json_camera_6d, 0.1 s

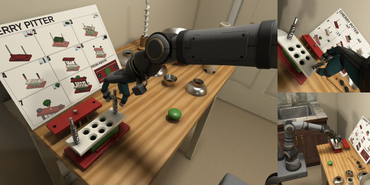R -65 21 522, -11 77 63, -87 -38 32, 27, tips 13 20 104, 20 59 105, 5 60 106. Base. Camera 456, 5 -78 -62
{"arm": {"position": [-0.065, 0.021, 0.522], "rotation": [-0.482, 0.510, -0.712, -0.869, -0.379, 0.317], "gripper": 0.027, "thumb": [0.013, 0.020, 0.104], "index": [0.020, 0.059, 0.105], "middle": [0.005, 0.060, 0.106]}, "base": [0.000, 0.000, 0.000]}

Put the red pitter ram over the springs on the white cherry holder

{"arm": {"position": [-0.064, -0.001, 0.506], "rotation": [-0.483, 0.510, -0.712, -0.869, -0.379, 0.317], "gripper": 0.034, "thumb": [0.013, 0.014, 0.105], "index": [0.020, 0.065, 0.106], "middle": [0.005, 0.066, 0.106]}, "base": [0.000, 0.000, 0.000]}
